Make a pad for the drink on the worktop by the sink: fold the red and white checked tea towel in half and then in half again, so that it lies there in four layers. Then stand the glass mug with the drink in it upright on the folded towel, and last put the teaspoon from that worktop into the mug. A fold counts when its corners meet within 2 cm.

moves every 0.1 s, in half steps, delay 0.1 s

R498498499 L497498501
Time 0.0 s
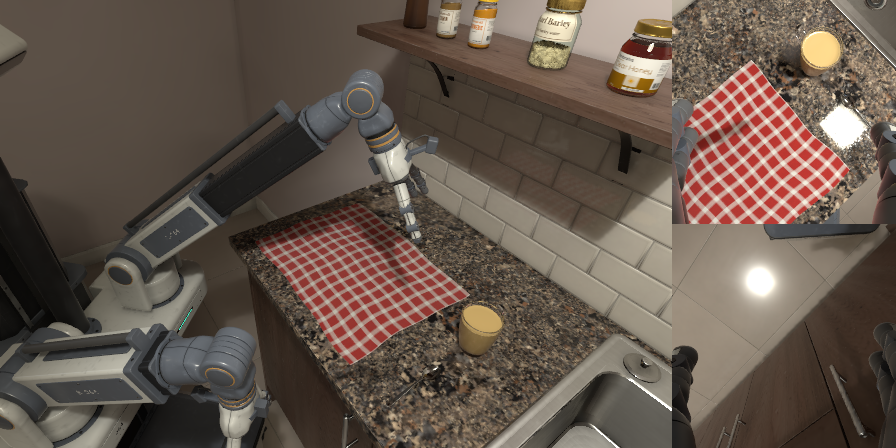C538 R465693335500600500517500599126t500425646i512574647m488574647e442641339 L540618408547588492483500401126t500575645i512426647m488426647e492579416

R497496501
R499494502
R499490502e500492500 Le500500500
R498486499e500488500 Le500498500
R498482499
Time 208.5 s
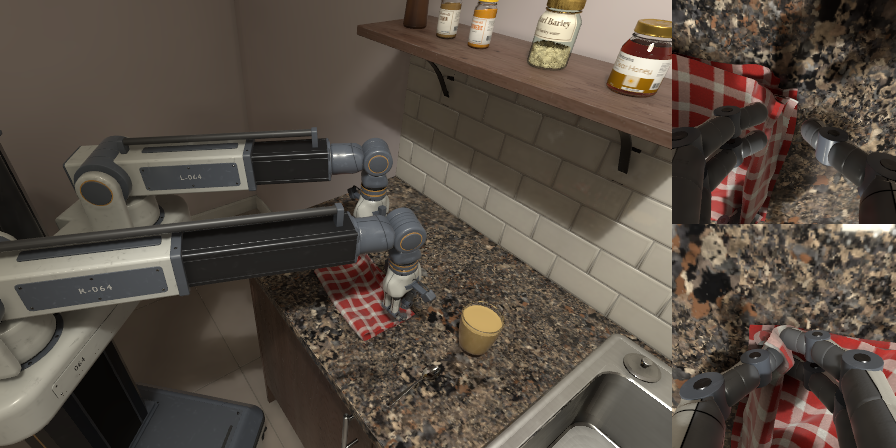C538 R540683403510599507425512434000t500493646i512505646m488504647e509620391 L523671446500600500581500559024t500521646i512480646m488480646e497610444

hold
hold
R499498502t500533477i500475485m500472483 L496498500500504500500t500503500i500496500m500496500
R503498504t500524485i500483490m500482489 L494498499500506500500
R504498505t500504495i500500497m500500496 L494498499500508500500t500503500m500497500
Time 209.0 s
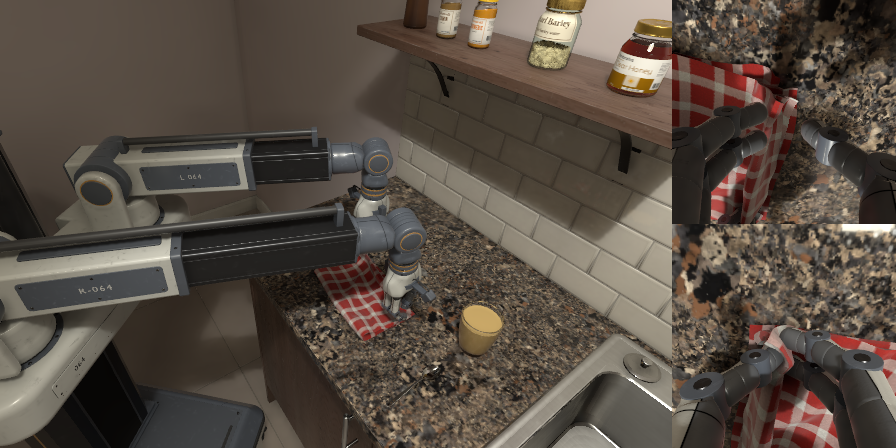C538 R540683403510599507425512434000t500493646i512505646m488504647e510620392 L523671446500600500582500558027t500523646i512479646m488478646e497610444

R504498505t500489499i500512500m500513499 L494500499500510500500
R503498504t500486500i500514500m500515500 L491500500500514500500
R503498504t500485501i500515501m500515501 L489500499500516500500
R503498504t500493501i500507501m500507501 L488500498500518500500
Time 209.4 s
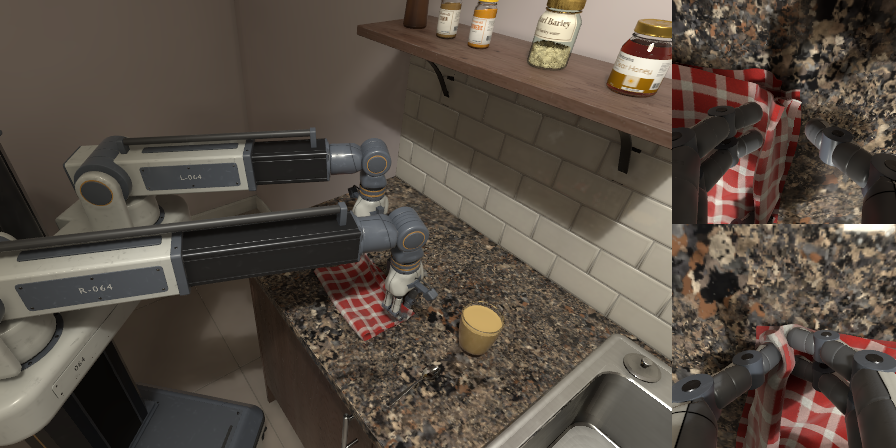C538 R541683404510599507425512434015t500483645i512515646m488516646e511621393 L521672446500600500586500550031t500525646i512476646m488477646e496611444

R503498504t500499500i500502500m500502500 L488502498500520500500
R501496503i500499500m500499500 L488502498500522500500
R499494502t500501500 L488502498500522500500
R498484499 L488502498500520500500
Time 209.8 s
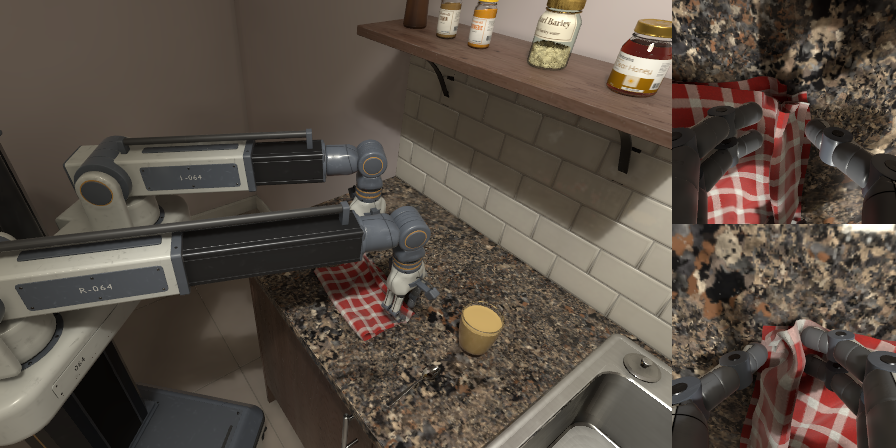C538 R542683405510599507425512434023t500479645i512520646m488520646e512620393 L519672446500600500593500537031t500525646i512476646m488477646e494612444

R498472499 L488500498500518500500
R496462498 L490500497500514500500
R493456496 L492500498500512500500
R489458494 L494498499500508500500
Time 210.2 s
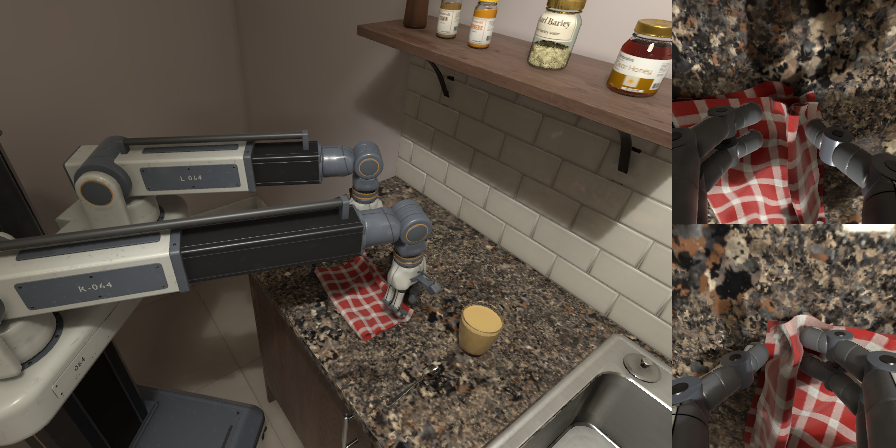C538 R542677405510599507425512434023t500480645i512519646m488519646e511615393 L517673445499600500597501525031t500525646i512476646m488477646e492612443

R488464493 L496498500500506500500
R491476495 L496498500
hold
hold
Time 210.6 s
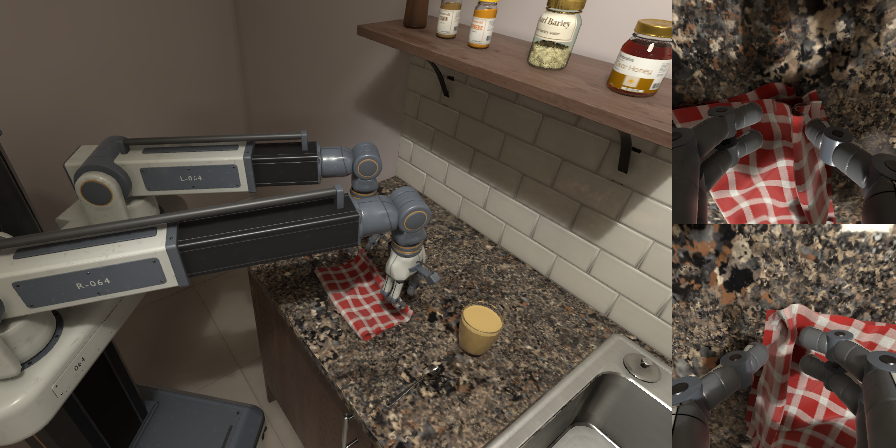C538 R540671404510599507425512434023t500480645i512519646m488519646e510611392 L517673445499600500598501521031t500525646i512476646m488477646e492612444

hold
Lm500492501
hold
Lm500492501
Lm500492501
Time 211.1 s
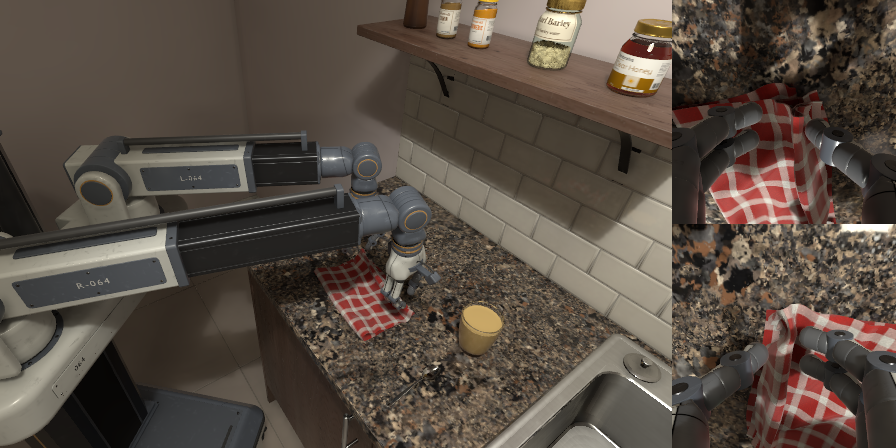C538 R540671404510599507425512434023t500480645i512519646m488519646e510611392 L517673445499600500598501521034t500525646i512476646m488471647e492612443

Lm500492501
Lm500492501
Lm500491500
R498496499 Lm500491500
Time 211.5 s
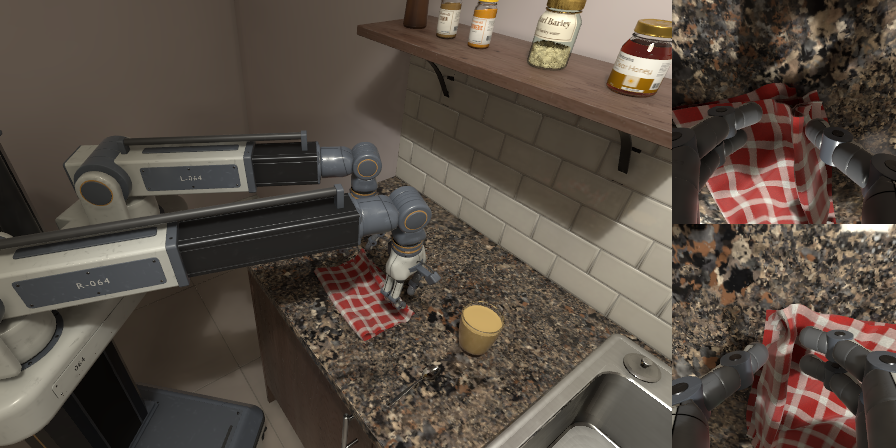C538 R540671404510599507425512434023t500480645i512519646m488519646e510611392 L517673445499600500598501521039t500525646i512476646m488462648e492612443

Lm500491500
Lm500491500
Lm500491499
Lm500491499
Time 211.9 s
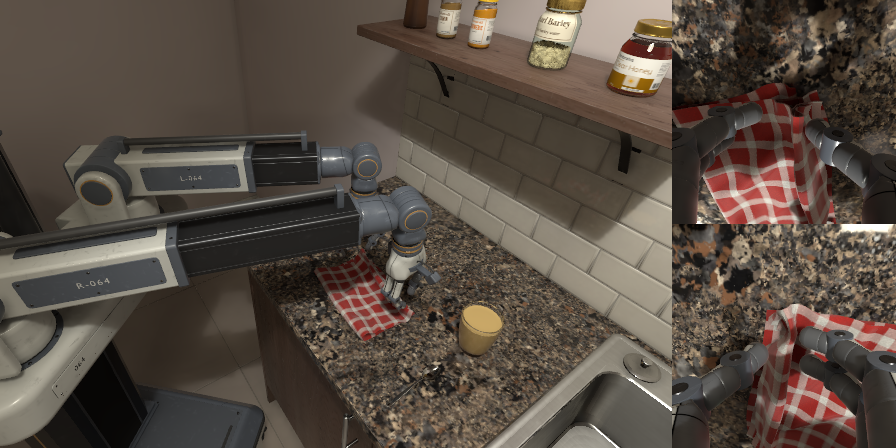C538 R540671404510599507425512434023t500480645i512519646m488519646e510611392 L517673445499600500598501521044t500525646i512476646m488451648e492612443

R495498502t500503500i500496500m500496500 Lm500491499
R482496508501500498500t500504500m500495500 Lm500491499
R465494518503500495500t500504500i500496500 Lm500491498
R450492530506500494500m500498499 Lm500491498
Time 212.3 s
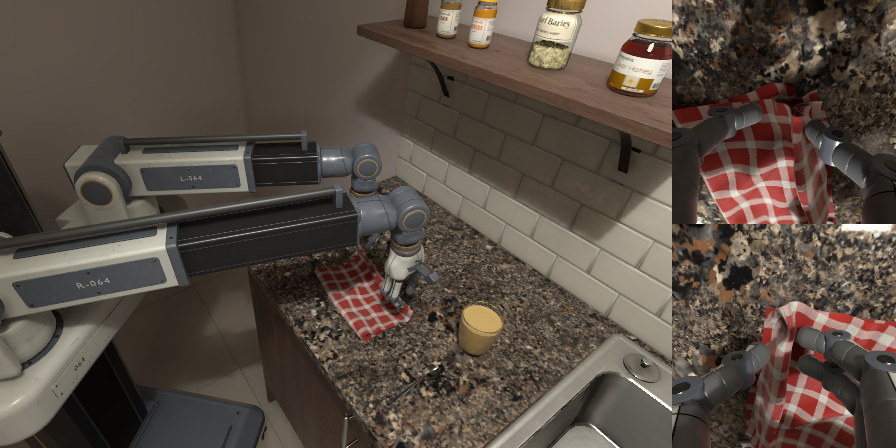C538 R538671405511599507425513435017t500482645i512516646m488516646e506611393 L517674445499600500598501521049t500525646i512476646m488441647e492612444

R440494540507500495500t500513495i500490496m500490496 Lm500491498
R440498543508502493500t500504499i500497499m500496499 Lm500491498
R447500544509502491500t500512495i500490497m500490497 Lm500492497
R453504545509502491500t500494503i500504502m500504502 Lm500492497
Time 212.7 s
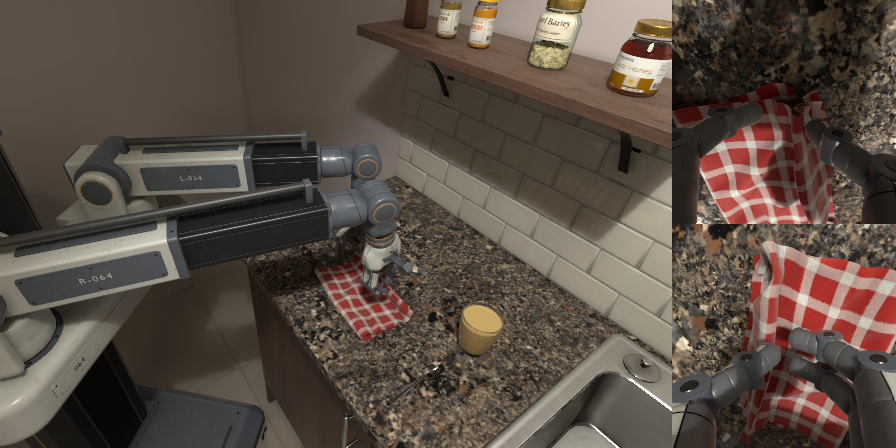C538 R526671413516598512426520436003t500490643i512510644m488510644e491611397 L517673445499600500598501521054t500525646i512476646m488431645e492612443

R457506545509504491500i500504502m500505502 Lm500492497
R462506541509504491500 Lm500492497
R468506533508502493500 Lm500492496
R481502517 Lm500492496
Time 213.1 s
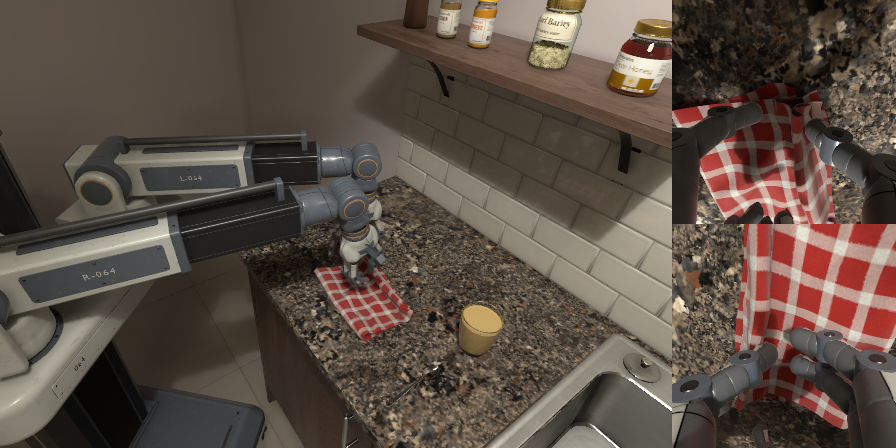C538 R518673423523596518426529439011t500485645i512513646m488513646e481614401 L517673445499600500598501521059t500525646i512476646m488422642e492612443

R494498506501500498500 Lm500493497
Lm500496498
Lm500497499
Lt500495501i500503501m500497499
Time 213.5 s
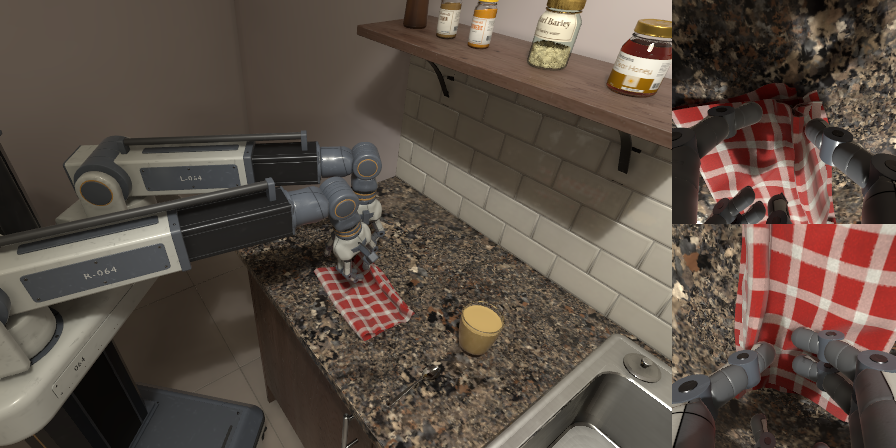C538 R517673424524595519426531440012t500485646i512514646m488514646e480614402 L517673445499600500598501521062t500525646i512476646m488414638e492612443

Lt500496501
Lt500495501i500503501m500497499
Lt500494500i500504501m500497499
Lt500493499i500505500m500497499
